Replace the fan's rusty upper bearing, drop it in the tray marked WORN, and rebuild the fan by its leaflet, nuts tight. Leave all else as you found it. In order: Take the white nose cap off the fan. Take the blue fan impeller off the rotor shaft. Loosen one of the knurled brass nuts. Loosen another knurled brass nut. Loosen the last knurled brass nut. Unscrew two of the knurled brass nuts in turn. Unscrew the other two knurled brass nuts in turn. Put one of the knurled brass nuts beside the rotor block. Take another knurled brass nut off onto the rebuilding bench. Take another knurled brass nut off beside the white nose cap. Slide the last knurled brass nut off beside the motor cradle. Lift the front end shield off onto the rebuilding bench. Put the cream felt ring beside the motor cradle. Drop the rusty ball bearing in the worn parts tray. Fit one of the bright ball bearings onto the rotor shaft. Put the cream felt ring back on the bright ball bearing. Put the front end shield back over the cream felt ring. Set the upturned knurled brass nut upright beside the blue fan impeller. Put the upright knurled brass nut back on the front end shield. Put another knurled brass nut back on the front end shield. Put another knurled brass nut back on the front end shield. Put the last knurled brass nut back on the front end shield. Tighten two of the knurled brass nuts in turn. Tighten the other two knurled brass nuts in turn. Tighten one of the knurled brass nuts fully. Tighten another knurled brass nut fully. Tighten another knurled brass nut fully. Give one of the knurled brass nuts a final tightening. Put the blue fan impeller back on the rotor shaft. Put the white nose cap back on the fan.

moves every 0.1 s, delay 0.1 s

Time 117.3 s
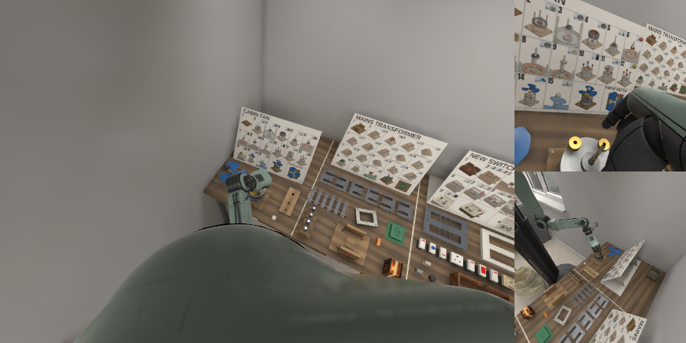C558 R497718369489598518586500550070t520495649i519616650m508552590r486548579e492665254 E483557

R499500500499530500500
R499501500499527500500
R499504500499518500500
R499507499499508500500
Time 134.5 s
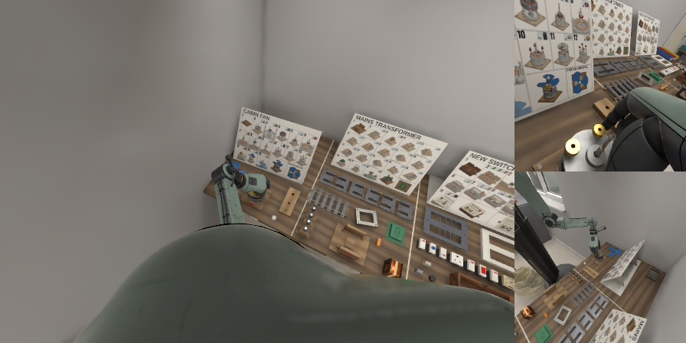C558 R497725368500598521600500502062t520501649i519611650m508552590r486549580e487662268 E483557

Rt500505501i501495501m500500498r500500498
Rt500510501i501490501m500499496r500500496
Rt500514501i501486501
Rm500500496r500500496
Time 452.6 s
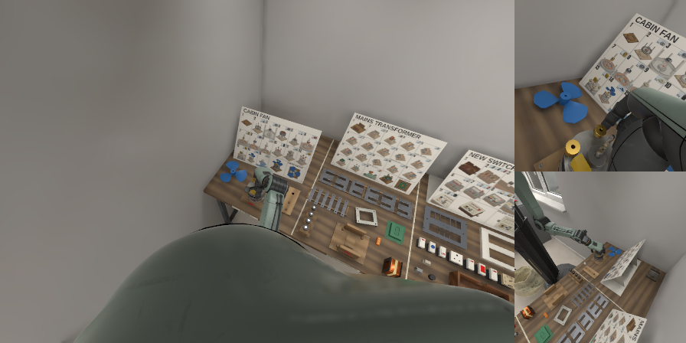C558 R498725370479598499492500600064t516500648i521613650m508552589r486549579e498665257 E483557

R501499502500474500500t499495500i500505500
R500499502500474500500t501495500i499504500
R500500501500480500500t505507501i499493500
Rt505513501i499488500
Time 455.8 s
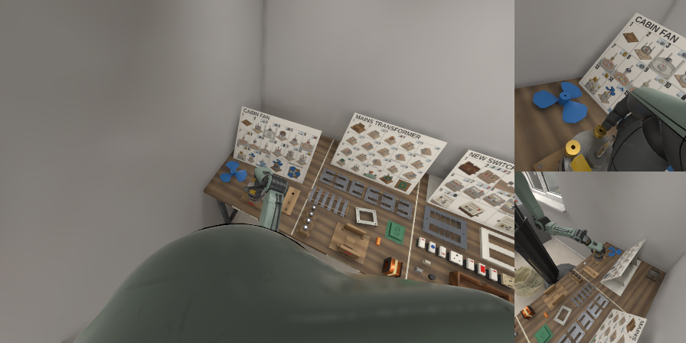C558 R498725370479598499492500600064t515500648i519612649m508553589r486549579e498665257 E483557

R500499502500474500500t500495500i501505500
R500499502500474500500t502495501
R500500501499480501500t505507501i499492501
R501500500499491501500t505511501i499490501
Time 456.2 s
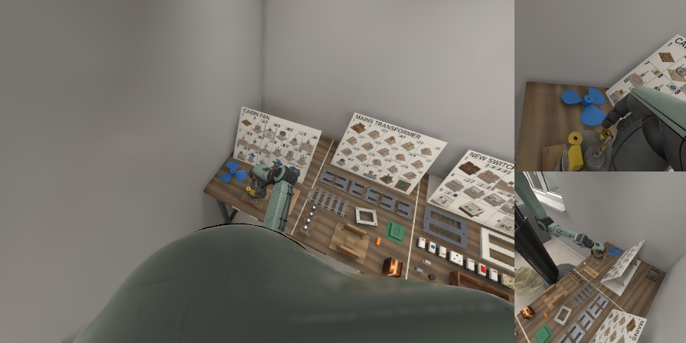C558 R498725370482598491454500589072t515494648i520618649m508553590r486549579e502662268 E483557

R501500500500504500500t503512500i499492500
R499500499500516500500t501503500i500500499
R499499498500524500500t501501500i500498500
R499499497500526500500t505506501i500492501m500500499r500500499
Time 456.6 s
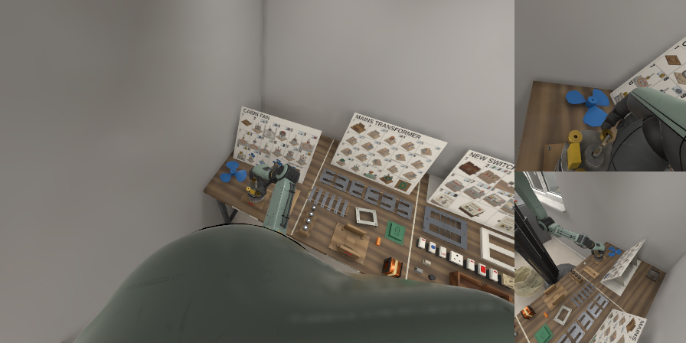C558 R498725370481598491457500590059t516503648i520610649m508553590r486549579e502662268 E483557

R499500498500527500500t507514501i500486501m500500496r500500496
R498500499501527500500t508519501i500481501
R498500499501521500500t503510501i500492501m500500499r500500499
Rt496499500i501504500m500500503r500500503
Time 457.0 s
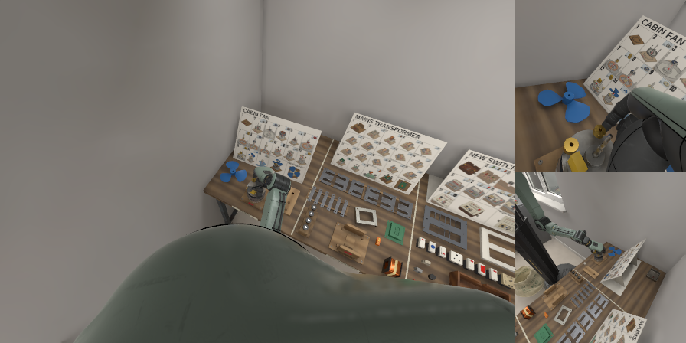C558 R498725370479598499494500600060t519502648i519609650m508553586r486549576e497665257 E483557

R499500501500496499500t493494499
R501500501500484499500t494494499i501506499
R502500502500477500500t497496499
R501500502500475501500t498498500i500502500
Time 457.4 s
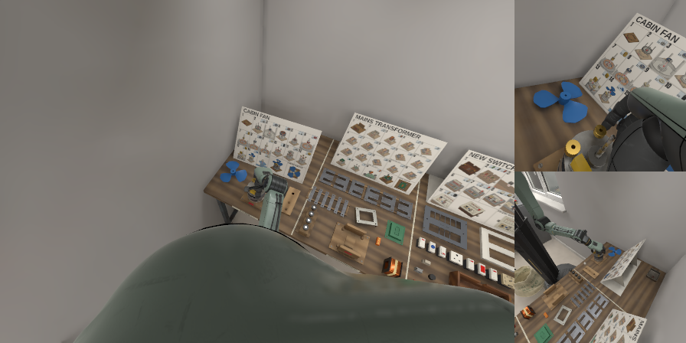C558 R498725370480598499492500600064t516500648i520613650m508553589r486549579e498665257 E483557

R500499502500474501500t499495500i500505500
R500499502500474500500t502495500
R500499502500480500500t504497500i500502500r500500501
R501499501499490500500t504500501i500499501
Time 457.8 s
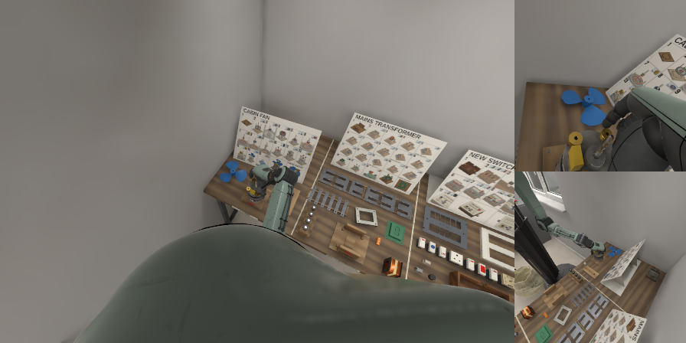C558 R498725370482598491455499589072t515495648i520618649m508553589r486549579e502662268 E483557

hold
Rt501501501
Rt501501500
Rt501503500i500496500
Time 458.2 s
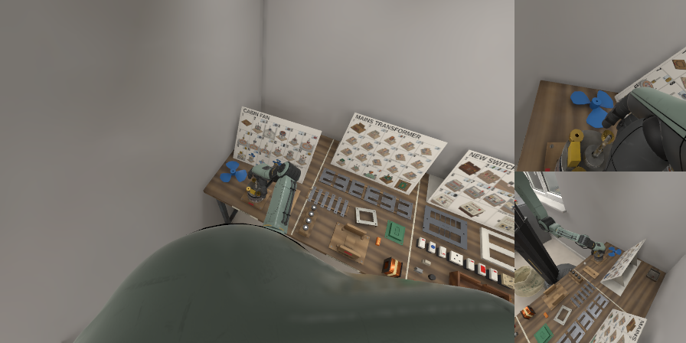C558 R498725370483598489447500585072t519495649i520617650m508553589r486549580e503661272 E483557

R500501500500501500500t501506500i500493500
R500501499500507500500t500509500i499491500
R499500498500516500500t500511500i499491500
R499499498501523500500t500501500i500499500
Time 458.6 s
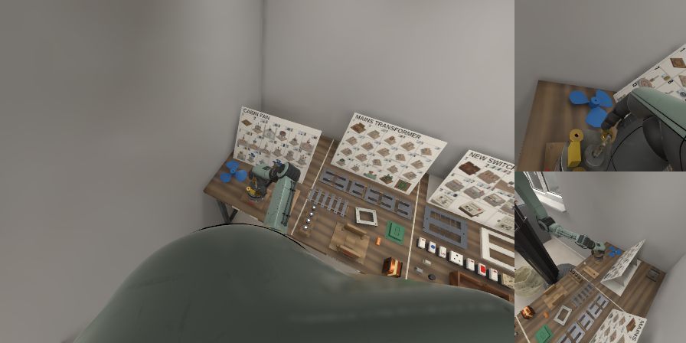C558 R498725370482598490451500587062t520501649i520610650m508553589r486549580e503661270 E483557

R500499498501525500500t503505501i500494501m500499498r500500498
R500500498500526500500t508511502i500487501m500500496r500500496
R499500499500527500500t507515502i500483501m500500496
R499500499501521500500t502507501i500492501m500500499r500500499
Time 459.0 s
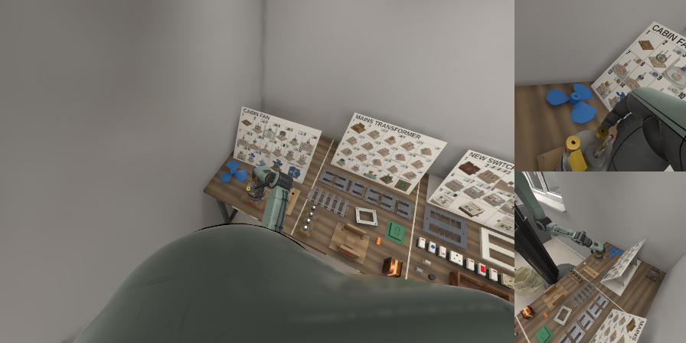C558 R498725370479598497485500599063t517500649i520612650m508552587r486549578e499664259 E483557

Rt496497499i501503500m500500503r500500503
R500500500500496500500i501506499
R500500501500484500500t496494499i501506499
R501500502500477500500t498496500
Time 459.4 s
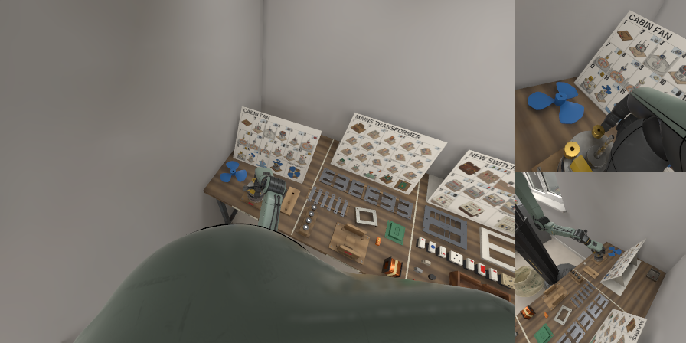C558 R498725370479598500500500600061t518502649i520611650m508553588r486549579e497665255 E483557

R501500502500474500500t499497500i500502500
R500500502500474500500t499496500i500504501
R500499501500474500500i500503500
R500499501500480500500t503503500i499493500m500500501r500499501
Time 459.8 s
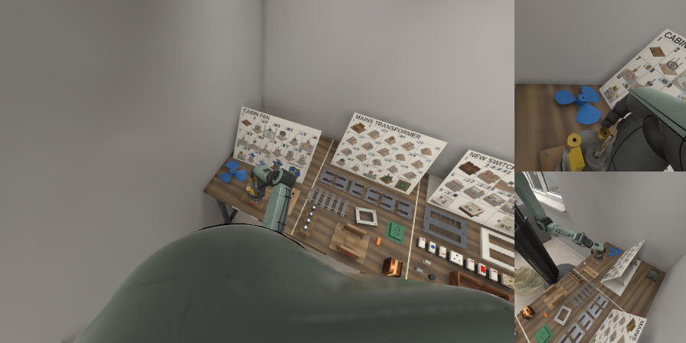C558 R498725370481598493463499593069t516497649i521616650m508553589r486549579e501663265 E483557

Rt504509500i499489499
R501500500499504500500t503511500i499489500
R500500499499516500500t501505500i499496500
R500500498500523500500t501501500i500497500
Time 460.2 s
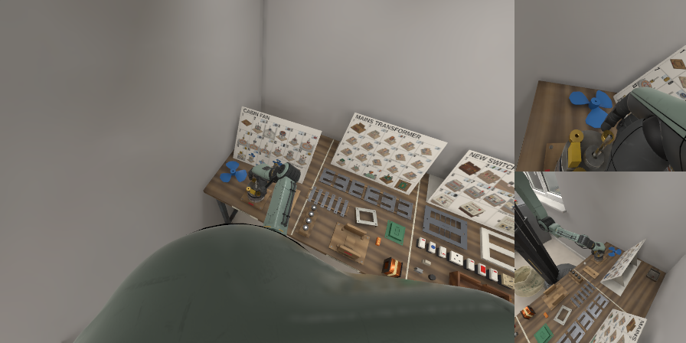C558 R498725370482598490450500587059t519502649i520608650m508553590r486548580e503661270 E483557

R500500498500526500500t504506501i499492501m500500499r500500498
R499500498500527500500t507512502i500485501m500500496r500500496
R499500498501527500500t507519502i500479501
R499500498501521500500t503510501i500491500m500500499r500500499
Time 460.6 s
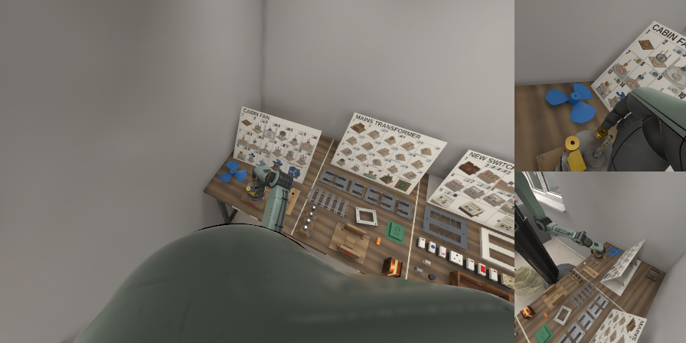C558 R498725370479598496484500599063t516499648i520610650m508553588r486548578e498664260 E483557

Rt496498499i501504499m500500503r500500503
R498500500500496500500i502507499
R499500501500484500500t495494499i501506500
R501500502500477500500t498496499i501503500
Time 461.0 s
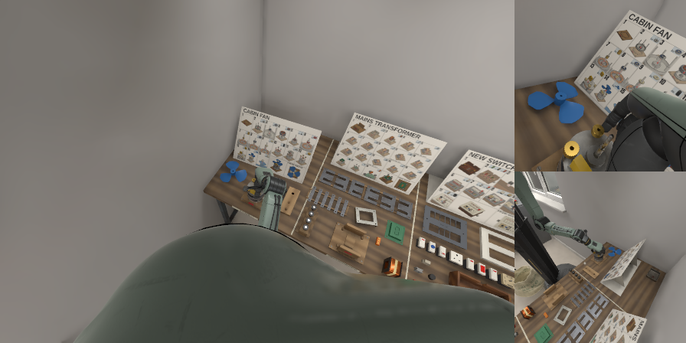C558 R498725370479598500500500600061t517502648i519610649m508553589r486548579e497665255 E483557

R501500502500474500500t499497500i500502500
R500500502500474500500t500495500i501505500
R500500501500474500500t502495500i500506500
R500499501500481500500t505507501i500492501
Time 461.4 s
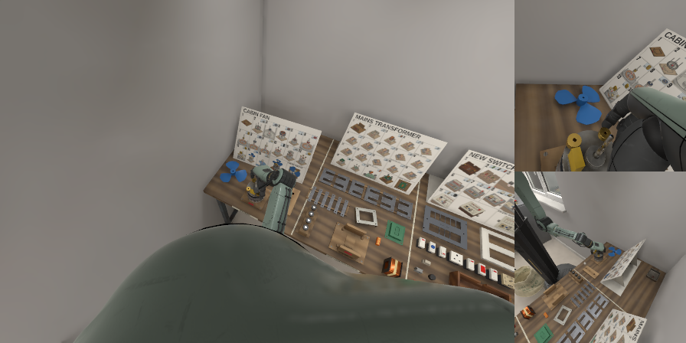C558 R498725370481598493463499593069t515496648i520615649m508553589r486548580e501663265 E483557

R501499501499492500500t504513501i499489501
R501500499499504500500t502514501i499487501
R500500499500516500500t501505500i500496500r500500499
R499500498500523500500t502507501i500492501m500500497r500500497
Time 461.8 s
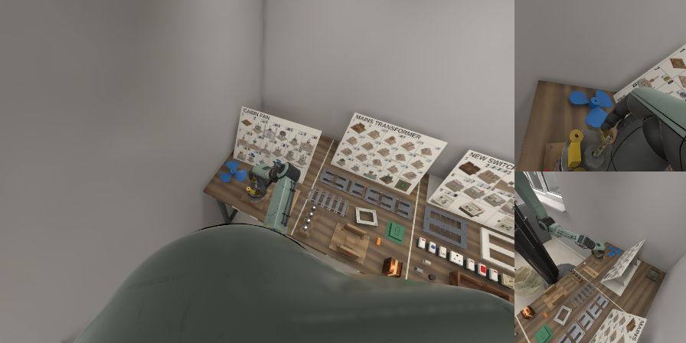C558 R498725370482598490451500587058t518504649i520609650m508553589r486548580e503661270 E483557

R499500498500526500500t506514501i500485500m500500496r500500496
R499500498500527500500t509516502
R499500498501527500500m500500496r500500496
R498500498501521500500t504509501i500492501m500500499r500500499
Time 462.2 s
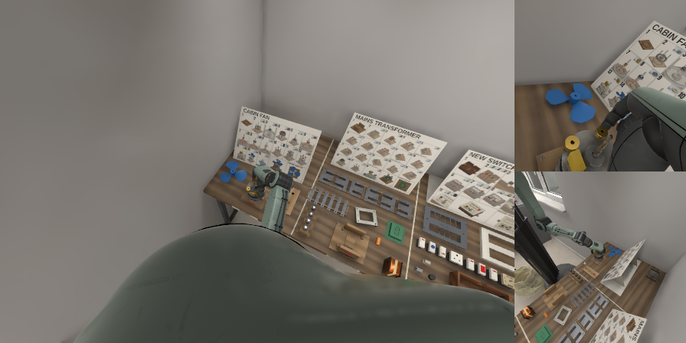C558 R498725370480598496485500599062t515501648i520610650m508553586r486548576e498664259 E483557

Rt495499499i501504500m500500502r500500502
R498500501500496500500t493495498i502506500
R500500502500484500500t494494499i502505500r500500502
R501500502500477500500i501503500
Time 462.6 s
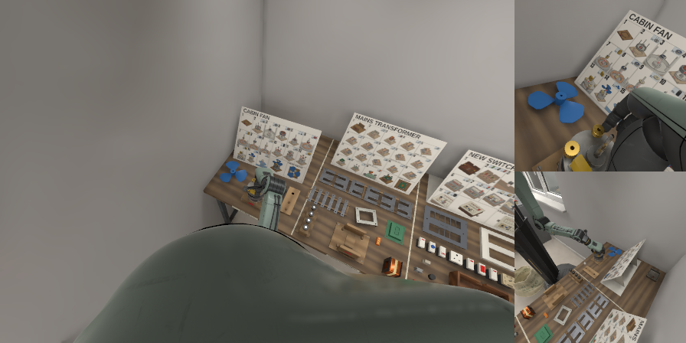C558 R498725370479598500500500600060t517502648i519610650m508553586r486548577e497665255 E483557

R501500502500475500500t498498500
R501499502500474500500t499496500i500505500
R500499501500474500500t503496500i500504500m500500501r500500501
R500500501500480500500t506505501i499494500m500500503r500500503
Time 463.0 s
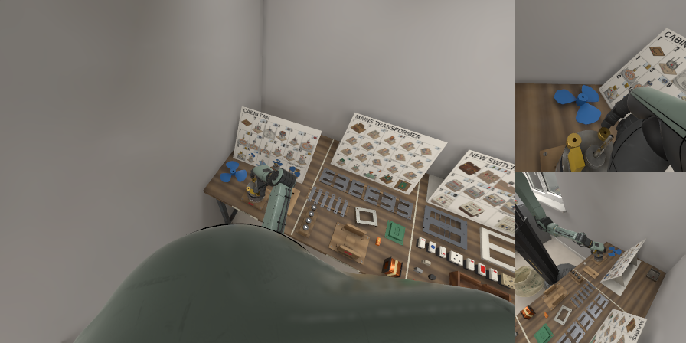C558 R498725370481598493464500593068t514497648i520615650m508553587r486548577e501663265 E483557

R500500501499491501500t505511501i499488500
R500500499499504501500t503513501i499488500
R500500498500516500500t501505500i500497500m500499500r500501500
R500500498500524500500t502509501i500492501m500500496r500500497
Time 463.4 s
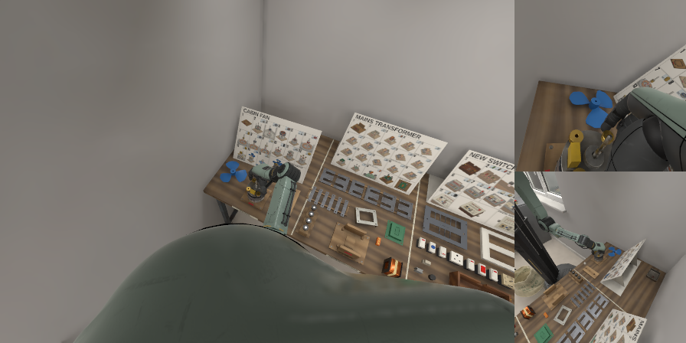C558 R498725370481598490450500587058t518503649i520608650m508553590r486548580e503661270 E483557

R500500498500526500500t506514501i500485501r500500496
R499500498500527500500t508516501i499482501m500500496
R498500498500527500500t511516501m500500496r500500496
R496500498501521500500t506508501i501493500m500500499r500500499
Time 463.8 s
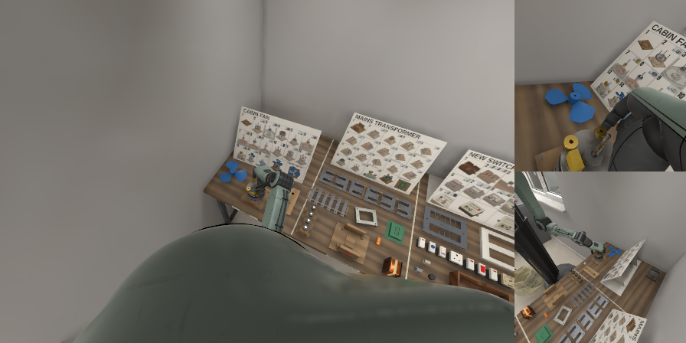C558 R498725370479598497484500599060t512502648i519609650m508553586r486548576e498664259 E483557

Rt497496499i501510499m500500502r500500502
R497501502500497500500t495495499i501514499
R499501503500485500500i501512500r500500502
R500501503500477500500t499496500
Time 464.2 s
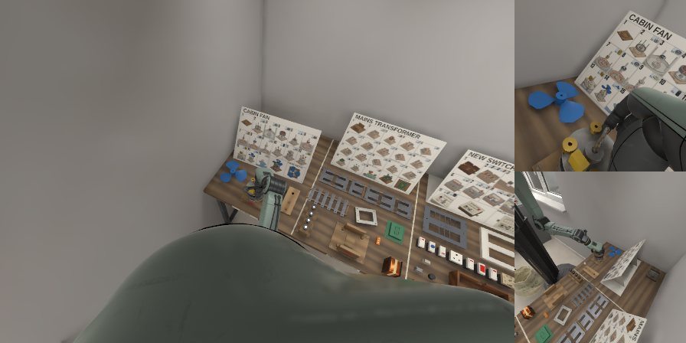C558 R498725370479598500500500600058t514503648i519607650m508553586r486548577e497665256 E483557

R501500502500474500500i501502500
R501499502500474500500t499496501i501505500
R500499501500474500500t502496501i500505500m500500501r500500501
R500499501500480500500t506500501i499496500m500500503r500500502
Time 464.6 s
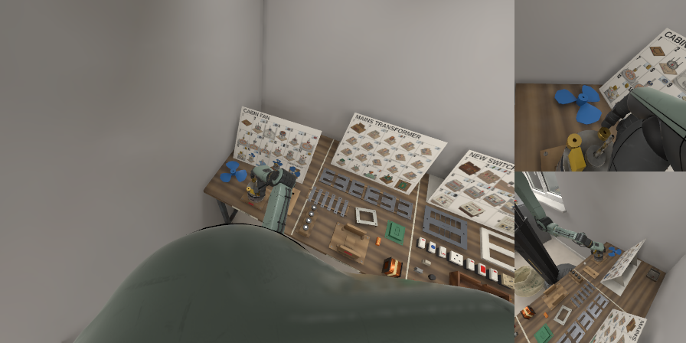C558 R498725370481598493464500593067t513498648i520615650m508553587r486548577e501663265 E483557

R501500501t506498500i499489500
R501500500499504501500i499488500
R500500499499516501500t502501500i499500500
R500500498500523500500t501508501i500497501m500500498r500500499
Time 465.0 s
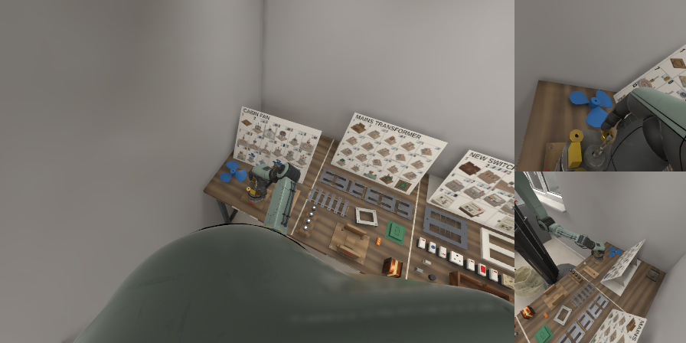C558 R498725370481598490451500587067t519495649i520609650m508553589r486548579e503661270 E483557

R500499498501526499500t500514501i500491501m500500496r500500496
R500500498500526499500t501516501i501485501
R500500498500526500500i500485501m500500496r500500496
R500500499501520500500t502505501i500493501m500500499r501500500
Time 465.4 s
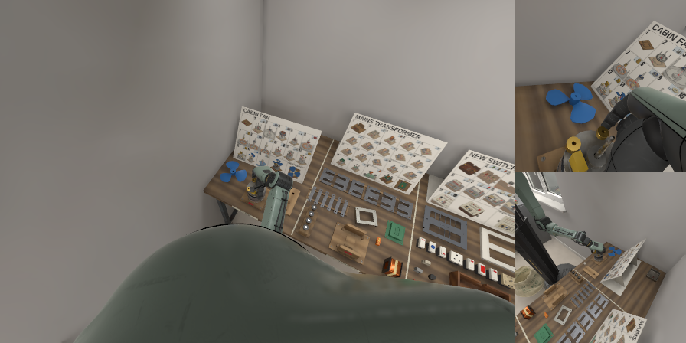C558 R498725370479598496485500599063t518500649i520611650m508553586r486548576e499664259 E483557

R499500499501509500500t499497500i500503500m500500502r500500503
R499500499500502500500t498494500r500500503
Rt498494499i500505499
R500500500t500495500i501505500m500500501
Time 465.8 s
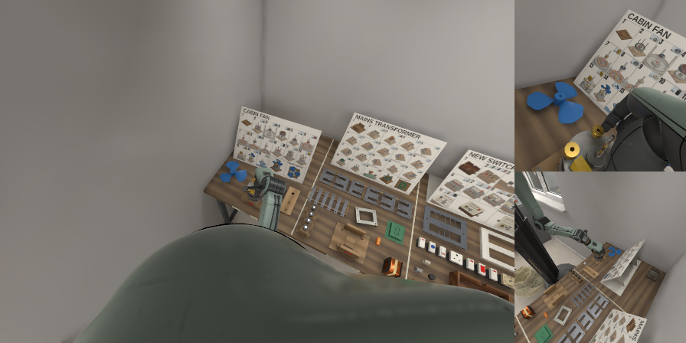C558 R498725370479598501503500600062t518501650i520610651m508553587r487548577e497665255 E483557

Ri500505500m500500502r500500501
Rt501498500i500504500r500500502
R500500500500494500500
R501500501500483500500t501500499m500500501
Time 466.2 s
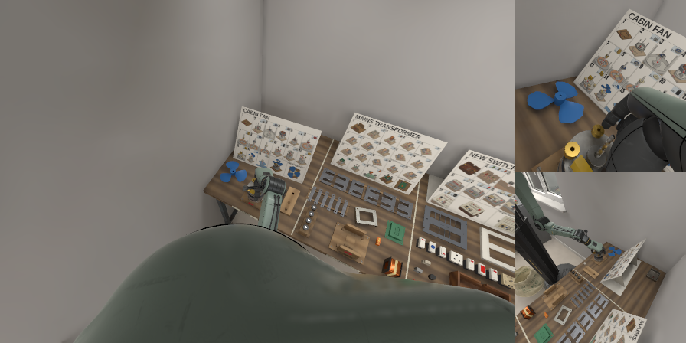C558 R498725369479598501503500600070t518496649i520616650m508553589r487548578e497665255 E483557

R501500503500476500500
R501500503500474500500
R501499502500474500500
R500499501500474500500
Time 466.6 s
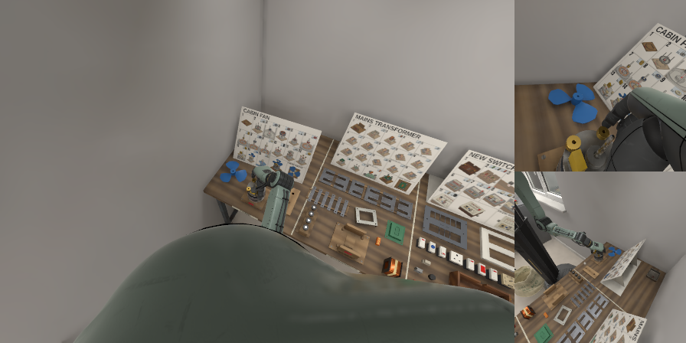C558 R498725370480598494471500596070t519496649i520617650m508552589r487548579e500663263 E483557

R500499501500481500500t501504500i500498500
R500499501499492500500t501508500i500494500
R500500500499504501500t500510500i500491500
R500500499500516501500t500506500i500490500
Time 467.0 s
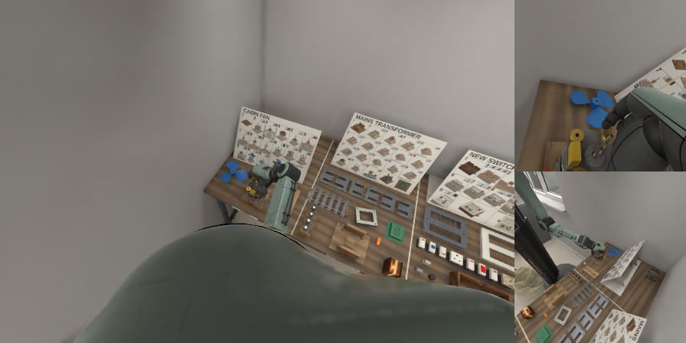C558 R498725370483598489447500585065t520500649i520614650m508553589r487548579e503661271 E483557

R500500498500523500500t500502500i500501500
R499500498500526499500t503507501i499497501m500500498r500500499
R499500498500527500500t506513501i499490501m500500496r500500496
R498500498501527500500t508517501i500484501
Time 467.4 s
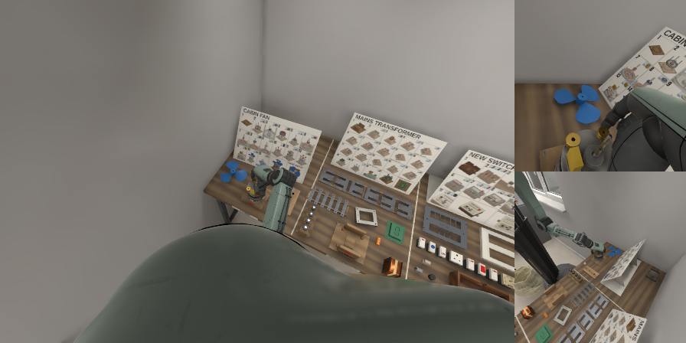C558 R498725370480598494473501596063t515501648i520613650m508553589r487548579e500663263 E483557

R498500499501520500500t504509501i500493501m500500499r500500499
R498500501501510500500t498499500i501503500m500500503r500500503
R499500502500497499500t494495499i501505499
R500500502500484499500i501505499
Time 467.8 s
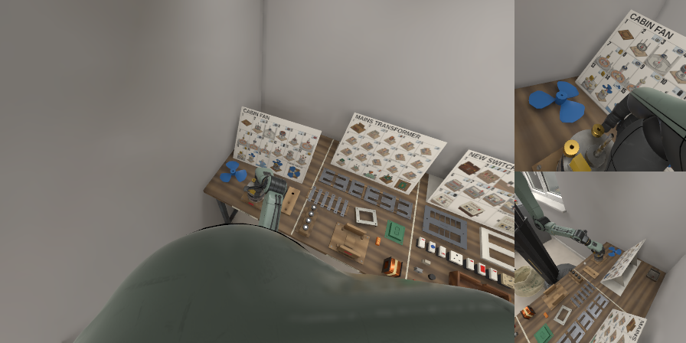C558 R498725370479598501502500600057t519504649i519609651m508552587r487548577e497665255 E483557

R501500502500477500500t497497500i500504500
R502500501500474501500t498498500
R501499502500474501500t498496500i500504500
R501499502500474500500i500502500
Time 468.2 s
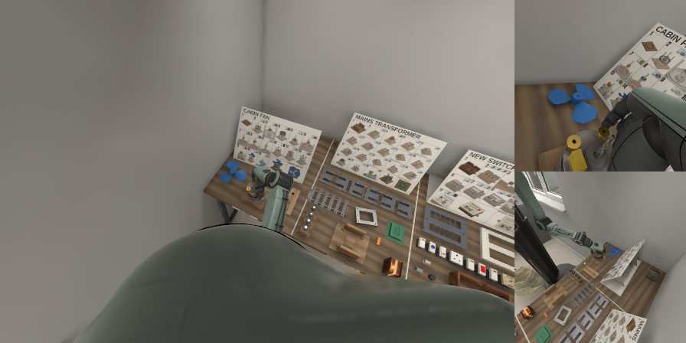C558 R498725370480598494472500596067t515498648i520615650m508553589r487548579e500663263 E483557

R500499501500480500500t504506501i499497500m500500501
Rt505511501i500492500
R500500500500504500500t505513501i500489500
R500500499500516500500t502504500i500491500
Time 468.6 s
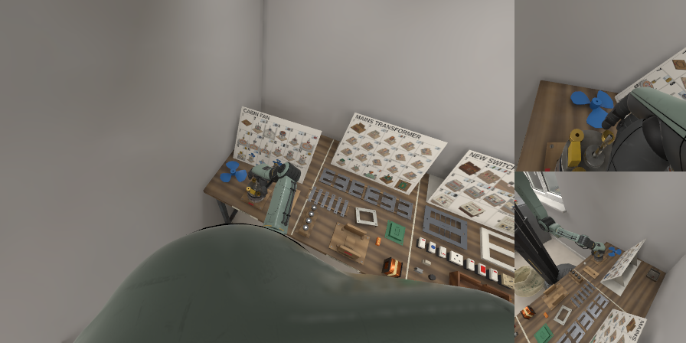C558 R498725370482598489447500585063t518501649i519613650m508553590r487548579e503661271 E483557

R500500498500523500500t501500500i500501500
R499500498500526500500t505505501i499497501m500500499
R499500498500527500500t508512501i499490501m500500496r500500497
R498500498500527500500t508519501i499483501r500500496
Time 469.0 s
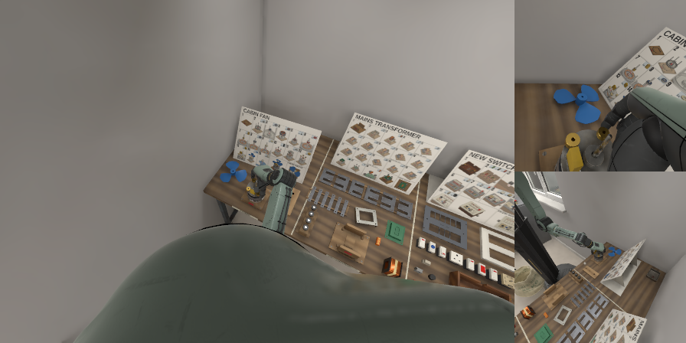C558 R498725370480598494473500596063t514501648i520612650m508553590r487548579e500663263 E483557

R498500499501521500500t503510501i500492501m500500499r500500499
Rt496498500i501503500m500500503r500500502
R499500501500496500500i502506499r500500503
R500500502500484500500t495495499
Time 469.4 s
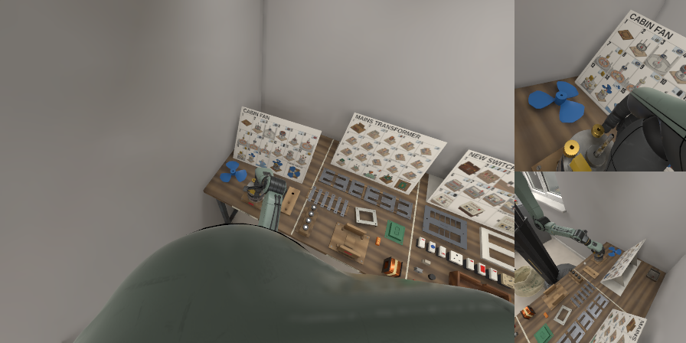C558 R498725370479598501502500600057t519505649i519608651m508553588r487548577e497665255 E483557

R501500502500477500500t498497499i501503500
R502500502500475500500t498498499i500503500
R501499502500474500500t498496500i500504501
R500499501500474500500i500502500
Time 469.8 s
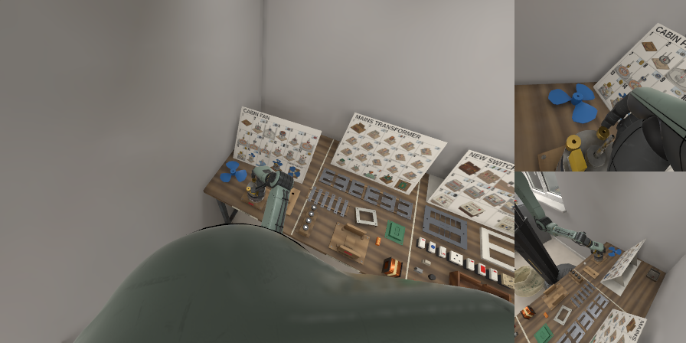C558 R498725370480598495472500596067t515498648i520615650m508553590r487548579e500663263 E483557

R500500501500480501500t505503501i499495500r500500501
R501500501499491501500t505502501i499490500
R501500500499504500500t505501501i499490500
R500500498500516500500t502503501i501500500
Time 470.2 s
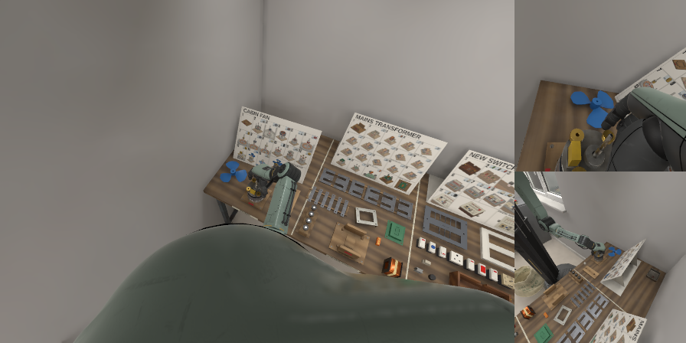C558 R498725370482598489446500584065t518498649i519611650m508553590r487548580e503661271 E483557

R499500497500523500500t501509501i500497501m500500498r500500498
R500499498500526500500t501515501i500491501m500500496r500500496
R500500499501526500500t502516501i500485501
R500500499501526499500m500500496r500500496
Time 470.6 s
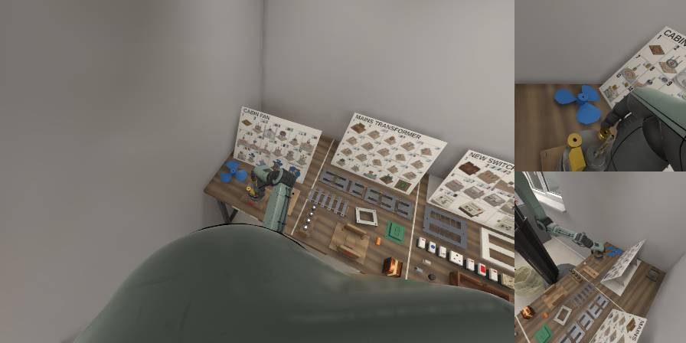C558 R498725370479598494474500597063t517500649i520612651m508553588r487549578e500664263 E483557

R499500499500520500500t502507501i500493501m500500499r500500499
R498500500500509500500t500499500i501503500m500500502r500500502
R499500501500496499500t498496500i501505500
R500500501500484500500i501505500
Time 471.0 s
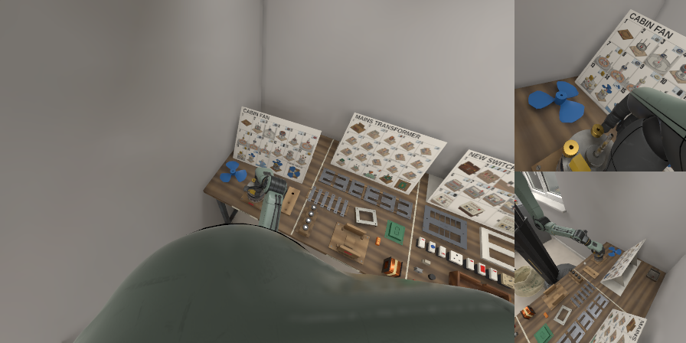C558 R498725370479598500501500600059t518503649i520608651m508553585r487548576e497665255 E483557

R501500502500477500500t499497500i501503500
R501500502500475500500i500502500
R500500502500474500500
R500499501500474500500t499500500
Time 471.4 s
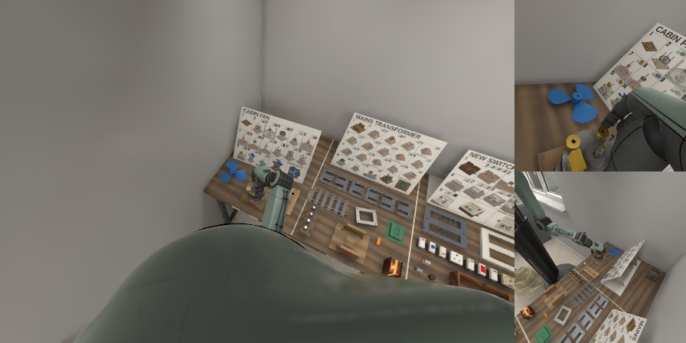C558 R498725370480598494472500596067t517497649i521614651m508553587r487548578e500663263 E483557

R500499501500480501500t502500499i499499499m500500502r500500502
Rt502503499i499495499
R501500500499504500500t502507499i499492499m500500502
R500500498499516500500t501509500i500496500
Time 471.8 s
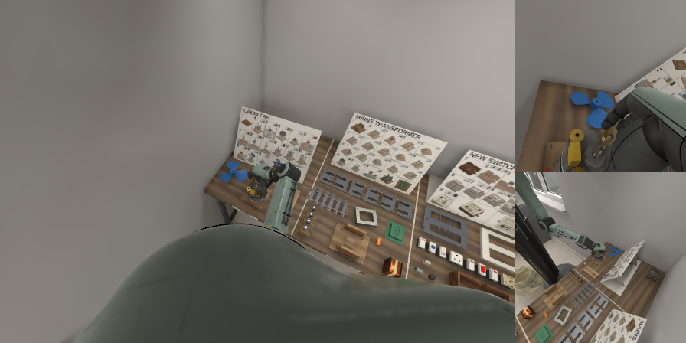C558 R498725370482598489446499584065t518499649i520612650m508553589r487548579e503661271 E483557

R499500498500523500500t501505500i500499500
R500500498501526500500t503503501i499495501
R499500498501527500500t507508501i499489500m500500498r500500498
R498500498500527500500t508515502i500483501m500500496r500500496
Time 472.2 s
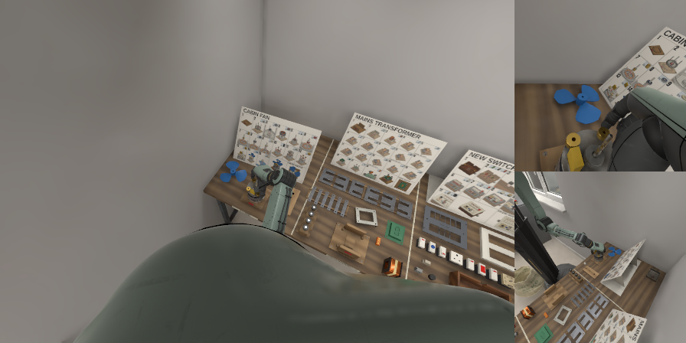C558 R498725370480598494474500596063t514501648i520612650m508553590r487548580e500664263 E483557

R498500499500520500500t503508501i500492501m500500498r500500498
Rt496499499i501503500m500500502r500500502
R500500500500497499500t494496499i501506500
R501500501500485499500t495496499
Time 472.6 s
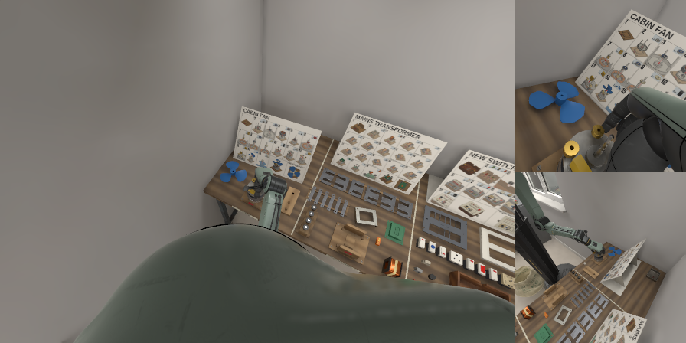C558 R498725370479598500501500600058t519504649i519608650m508553587r487548577e497665255 E483557

R501500502500477500500t498497500i501503500
R501501502500474501500t499498500i501502500
R500500502500474501500t499495500i501505500
R500499502500474500500t502496500i500504500
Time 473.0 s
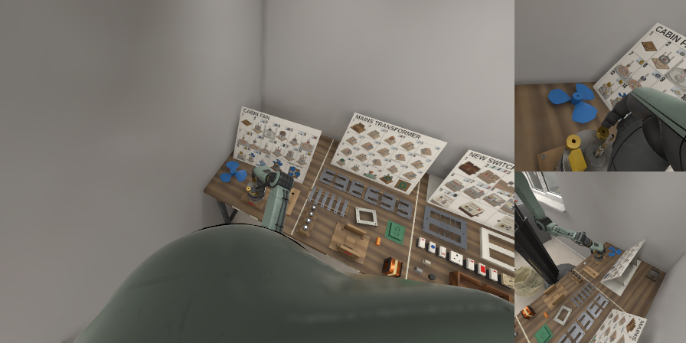C558 R498725370480598494472500596066t515498648i520614650m508553590r487549580e500663263 E483557

R500499501500480500500t503498501i499502500
Rt504500501i499499500
R501500500500498500500t503501501
R500499500
